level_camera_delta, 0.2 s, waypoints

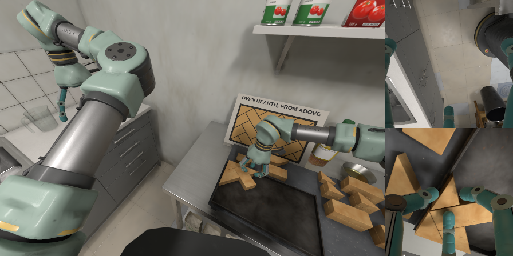R 266 533 364, 0 100 0, -46 0 -89, 35, tips 0 -25 147, 22 13 146, -22 13 145. L -364 252 429, 0 100 0, 99 0 -14, 142, tips 0 82 147, 71 -41 147, -71 -41 147. Base. Camera 632, 0 63 78, 100 0 0

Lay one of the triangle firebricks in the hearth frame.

R500492500500500500503t500500500i500500500m497502501 L500500500 B500500500
